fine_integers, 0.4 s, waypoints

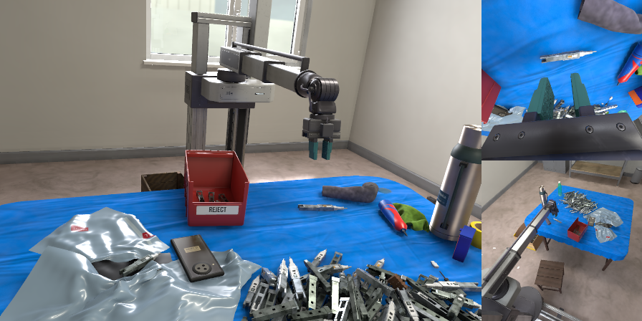R 949 -47 894, 17 -1 -99, 20 98 3, 28. Base. Camera 1788 -650 1223, -86 37 -34, 36 93 9
94882,-4746,89430,2960,29540,180,2772,0,0,0

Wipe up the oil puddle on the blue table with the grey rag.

94929,-4747,89377,2960,29538,184,2773,142,10385,1
